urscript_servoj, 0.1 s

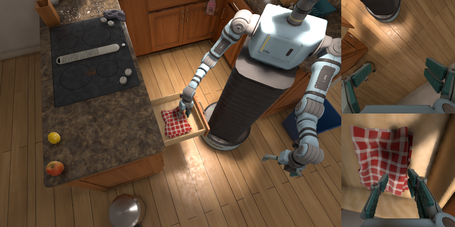R joints 5 20 77 21 -69 -53, 374 -336 784, 23 1 -97, -73 67 -16, 48. L joints 66 0 45 0 -112 0, 552 212 1078, 0 0 -100, 0 100 0, 120. Torso joints 472. Camera 923 -159 1970, -39 -20 -90, -45 89 0
servoj([0.0804, 0.3414, 1.3405, 0.3701, -1.2066, -0.9235]) # right
rq_move(152) # right
servoj([1.1520, -0.0001, 0.7941, -0.0009, -1.9464, -0.0012]) # left
rq_move(0) # left
set_torso([0.472])

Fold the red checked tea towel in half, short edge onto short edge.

servoj([0.0812, 0.3315, 1.3334, 0.3596, -1.1983, -0.8821]) # right
